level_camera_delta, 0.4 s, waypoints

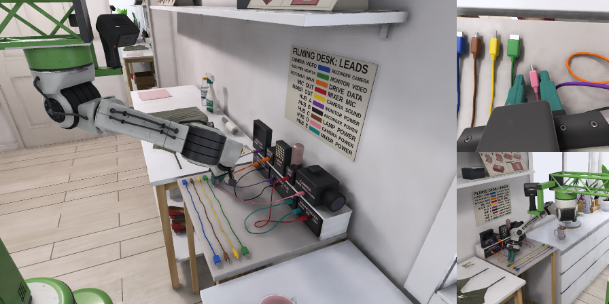R -57 671 974, -29 87 41, 82 0 57, 24. Base. Camera 1492, 0 48 88, 100 1 0

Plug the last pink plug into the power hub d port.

R500503500500500500496 B500500500
